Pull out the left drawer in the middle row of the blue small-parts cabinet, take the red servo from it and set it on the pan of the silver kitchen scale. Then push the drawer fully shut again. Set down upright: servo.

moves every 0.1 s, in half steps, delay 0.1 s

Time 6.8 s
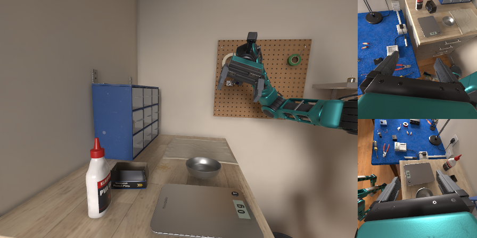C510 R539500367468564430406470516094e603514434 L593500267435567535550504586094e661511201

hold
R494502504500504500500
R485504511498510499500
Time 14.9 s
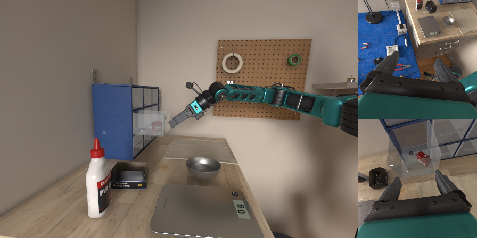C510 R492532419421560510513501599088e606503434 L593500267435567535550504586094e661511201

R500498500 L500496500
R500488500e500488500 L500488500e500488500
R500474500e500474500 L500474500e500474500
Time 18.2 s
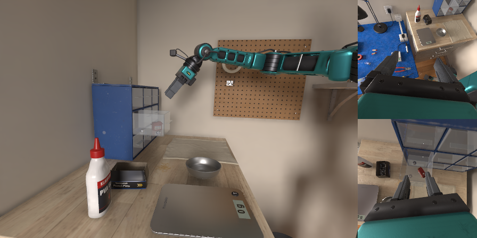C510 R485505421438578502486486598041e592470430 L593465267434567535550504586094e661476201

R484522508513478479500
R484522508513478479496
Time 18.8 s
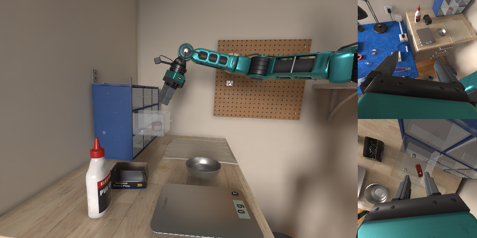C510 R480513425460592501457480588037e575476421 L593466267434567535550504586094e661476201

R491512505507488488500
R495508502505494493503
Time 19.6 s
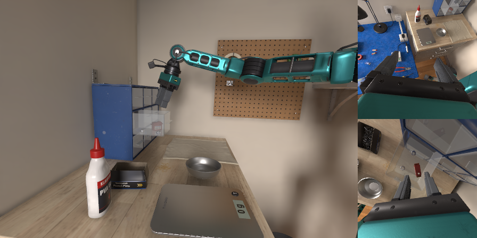C510 R478516426468595503448480583037e566479413 L593465267434567535550504586094e661476201

hold
hold
R496514500
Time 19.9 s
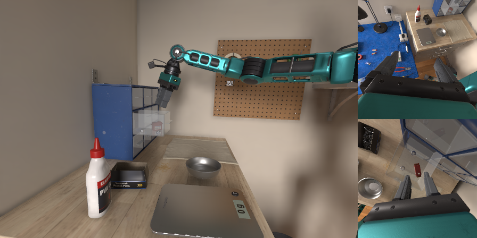C510 R478516425468595503448480583035e566479413 L593465267435567535550504586094e661476201

R489530500
R486544498498500499500
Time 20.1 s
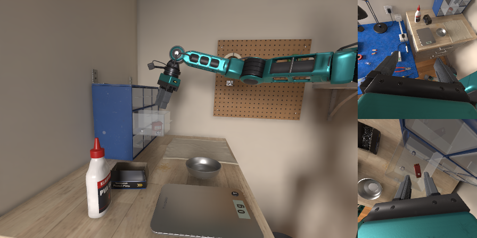C510 R477517426468595503448480583035e566480413 L593465267434567535550504586094e661476201

R483552500
R482554501
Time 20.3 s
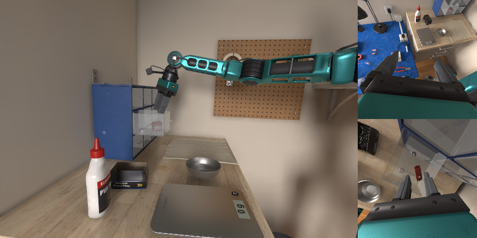C510 R475523425468595502448481583035e565481411 L593466267435567535550504586094e661476201

R482550501
R485540500
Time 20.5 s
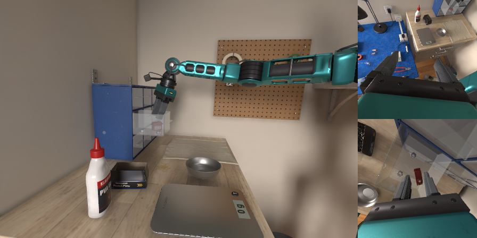C510 R473529426469595502448481583035e563483409 L593465267435567535550504586094e661476201

R489530500
R491524501
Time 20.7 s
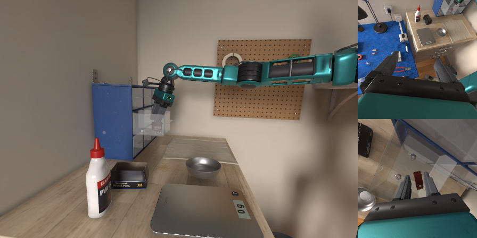C510 R472534426469595502448481583035e561484406 L593466267435567535550504586094e661476201

R493520501
R496512500
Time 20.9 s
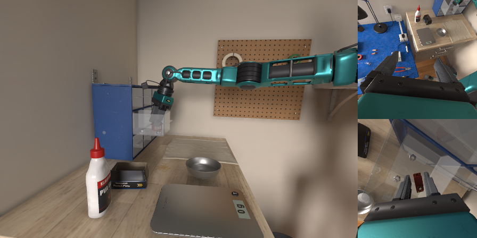C510 R471536426468595502448481583035e559485403 L593465267434567535550504586094e661476201

hold
R500500500
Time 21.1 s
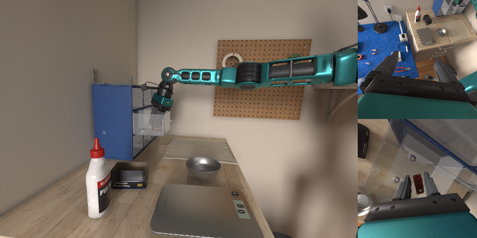C510 R471537426468595502448481583035e558485402 L593465267434567535550504586094e661476201

R500500500500500500473
hold
hold
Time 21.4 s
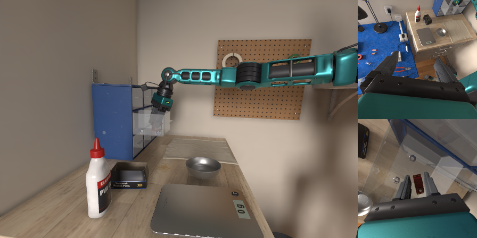C510 R471537426468595502448481583035e558485402 L593465267435567535550504586094e661476201

hold
hold
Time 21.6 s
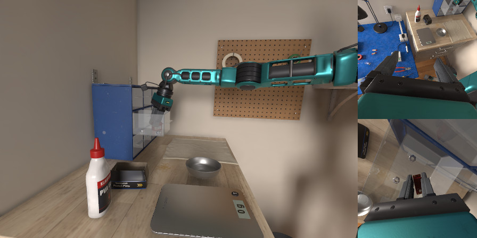C510 R471537426468595502448481583020e558485402 L593465267435567535550504586094e661476201

hold
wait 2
R502486496
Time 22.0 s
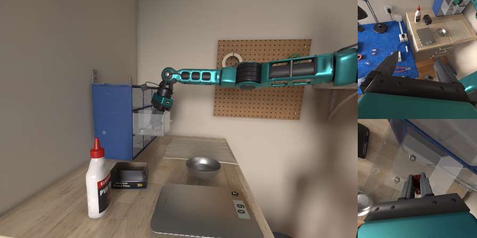C510 R471537426468595502448481583019e558485402 L593465267435567535550504586094e661476201

R502468494
R506454491
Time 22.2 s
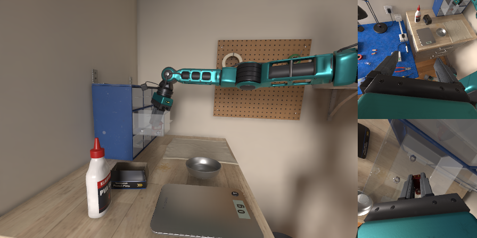C510 R471536425468595502448481583019e559485403 L593466267435567535550504586094e661476201

R506442490
R506428485
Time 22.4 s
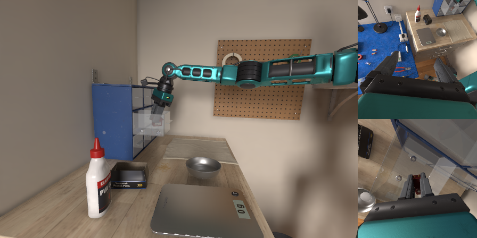C510 R471531425468595502448481583019e560484405 L593466267435567535550504586094e661476201

R508420481e506474511
R515424467e513478516
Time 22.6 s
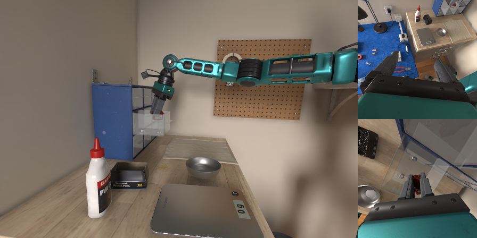C510 R472523423468595502448481583019e560481406 L593465267435567535550504586094e661476201

R521438453498500499500e517488522
R528466431496502498500
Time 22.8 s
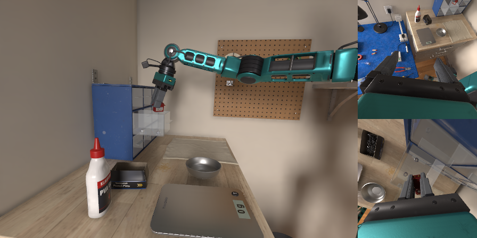C510 R473514420468595502448481583019e562479408 L593465267434567535550504586094e661476201

R535492413495502496500
R540506406495500496500
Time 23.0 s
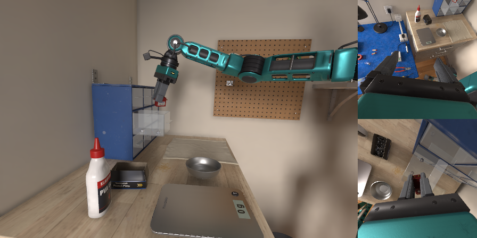C510 R476510412468595502449481584019e564478411 L593465267434567535550504586094e661476201

R542510407493500495500
R540518406493500495500
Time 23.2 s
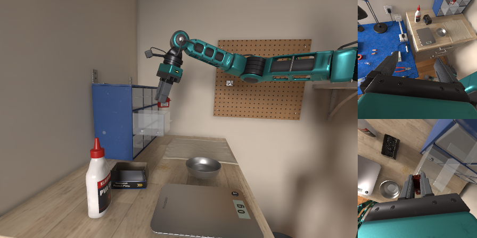C510 R481510402469595501449483584019e567478414 L593466267435567535550504586094e661476201

R538528407493500495500
R536538411493500497500
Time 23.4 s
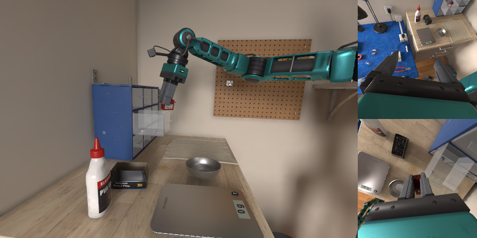C510 R485512392471596499449486585019e569478415 L593465267435567535550504586094e661476201

R537542414493502497500
R536546415495502496500
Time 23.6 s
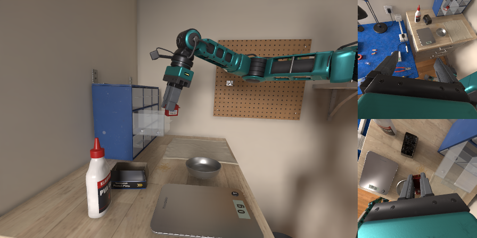C510 R489516382472596496449488585019e569478416 L593466267435567535550504586094e661476201

R535548415495500496500
R534548417494500498500
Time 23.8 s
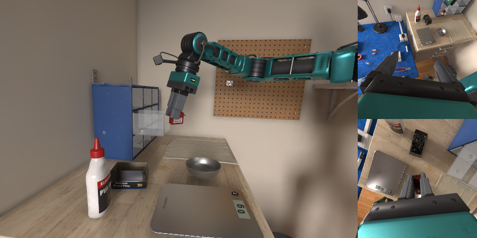C510 R494521372473596495450490586019e569479415 L593465267435567535550504586094e661476201

R535550419494500498500
R534552421493500495500
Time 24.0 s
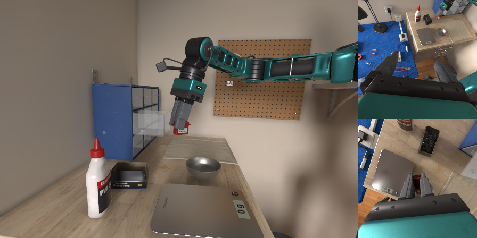C510 R497526363474596493450492586019e568480414 L593466267435567535550504586094e661476201

R532556422
R528562431494502498500
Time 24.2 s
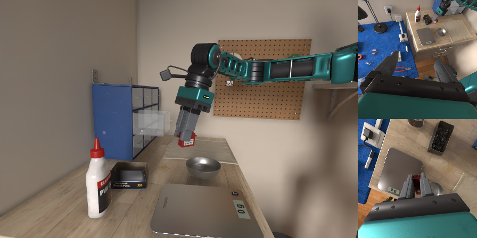C510 R501532354476597491450495586019e566482412 L593465267435567535550504586094e661476201

R525564443494502498500e486518481
R520566456496500498500e486512481
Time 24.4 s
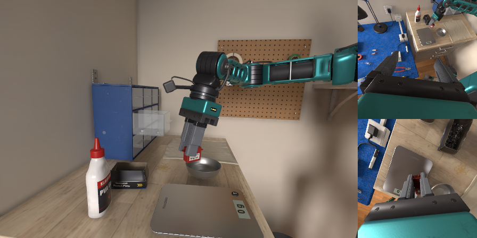C510 R504539346476597490450497587019e564485409 L593466267435567535550504586094e661476201

R515564463496500498500e488514482
R510550476e493518486
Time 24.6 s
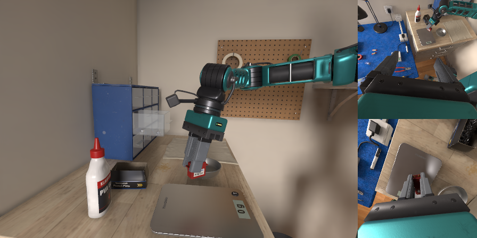C510 R507547341477597488450499587019e562486407 L593466267435567535550504586094e661476201

R505534487
R502516494
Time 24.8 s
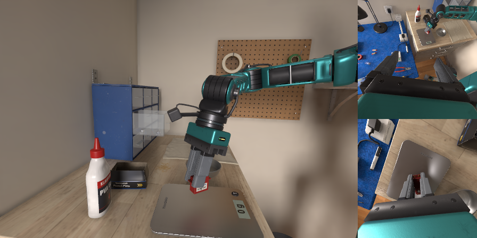C510 R508553338478597487450500587019e561489405 L593465267435567535550504586094e661476201

hold
hold
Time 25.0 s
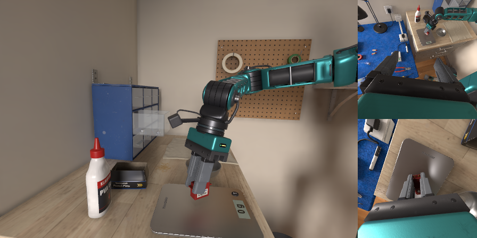C510 R508555337478597487451500587019e561489405 L593465267435567535550504586094e661476201

R502508501
R500516500
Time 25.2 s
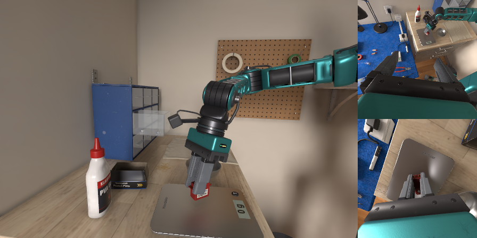C510 R508555337478597487450500587019e561489405 L593465267435567535550504586094e661476201

R500518500
R500516500
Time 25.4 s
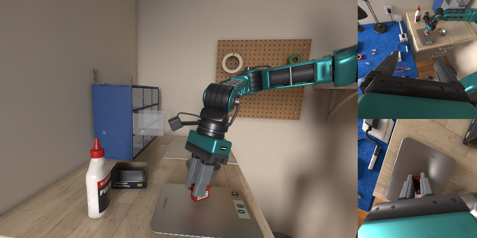C510 R508557337478597487450500587019e561490404 L593465267435567535550504586094e661476201

R500512500
R500506500
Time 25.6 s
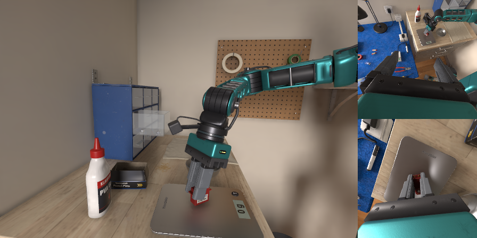C510 R508559337478597487450500587019e560491404 L593466267435567535550504586094e661476201

R500502500
R500502500
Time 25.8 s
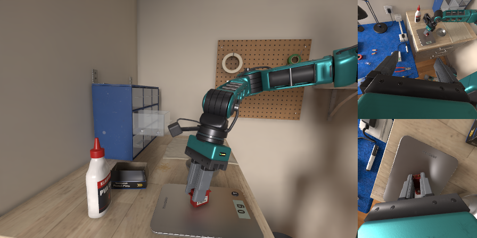C510 R508559337478597487450500587019e560491404 L593465267435567535550504586094e661476201

hold
hold
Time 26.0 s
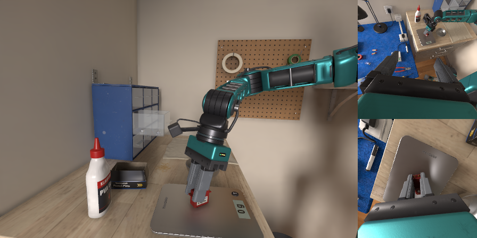C510 R508560337478597487450500587019e560491404 L593465267435567535550504586094e661476201

hold
R500500500
R500502500
R500504500
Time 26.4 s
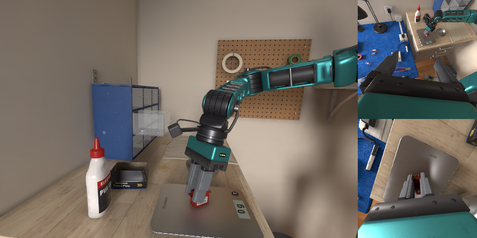C510 R508560337478597487450500587019e560491404 L593465267435567535550504586094e661476201

R500504500
hold
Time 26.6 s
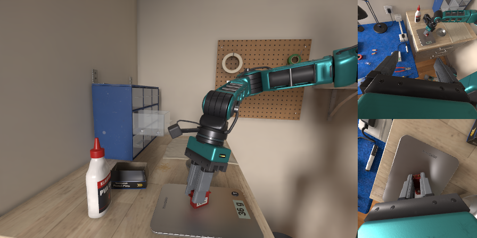C510 R508560337478597487450500587019e560491404 L593465267435567535550504586094e661476201

hold
R500502500500500500525
